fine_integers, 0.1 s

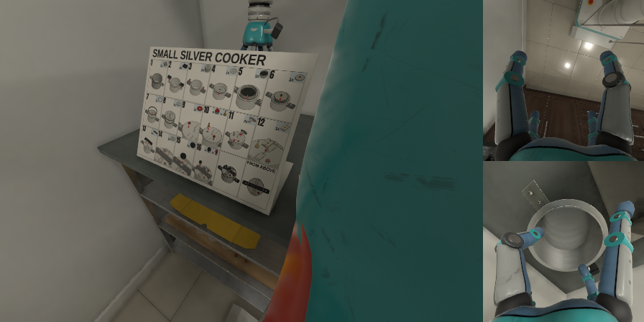R 367 -592 191, 0 0 -100, 98 20 0, 77, tips 0 -46 123, 89 0 114, 0 45 123, -96 0 109. L 300 298 170, 0 0 -100, -50 -87 0, 126, tips 0 73 123, 73 0 123, 0 -73 123, -73 0 123. Base. Head -60 38. Camera 120 -75 289, 39 -68 -62, -87 -50 0
36662,-59179,19089,-19834,-24324,-31,7736,0,-4563,12301,8928,0,11437,0,4514,12261,-9581,0,10885,30036,29774,17040,-30326,8113,23,12610,0,7271,12312,7278,0,12309,0,-7279,12308,-7277,0,12310,0,0,0,-10462,6624

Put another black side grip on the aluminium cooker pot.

36590,-59179,19122,-19838,-24329,-39,7750,0,-4610,12294,9368,0,11037,0,4536,12258,-9525,0,10945,29973,29765,17077,-30327,8113,14,12610,0,7274,12311,7281,0,12308,0,-7281,12308,-7279,0,12308,-4269,-14,20,-10435,6627
